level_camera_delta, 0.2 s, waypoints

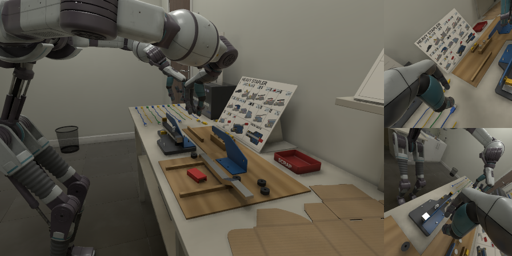R 13 217 936, -1 100 0, -63 0 78, 22, tips 21 37 153, 30 79 155, 6 79 155. L -79 229 1294, 0 100 0, -99 0 12, 13, tips 22 -35 153, 23 -82 155, 8 -54 93. Camera 385, 0 30 96, 100 0 0

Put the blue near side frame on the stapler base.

R512499489500520499499t500500500i500500500m500500500 L500499500500500500501t500500500i500500500m500500500
